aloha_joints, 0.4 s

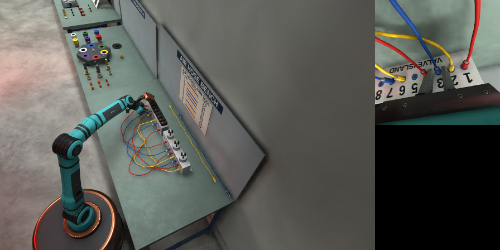R joints -28 12 97 -38 43 61, 827 298 61, 66 -13 -74, 20 98 0, 21. Base. Camera 204 -811 1450, 45 45 -77, 78 -62 9
[-0.485, 0.201, 1.695, -0.664, 0.750, 1.067, 0.19, 0.000, 0.000, 0.000]

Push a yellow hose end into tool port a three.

[-0.478, 0.139, 1.640, -0.622, 0.876, 1.025, 0.28, 0.000, 0.000, 0.000]
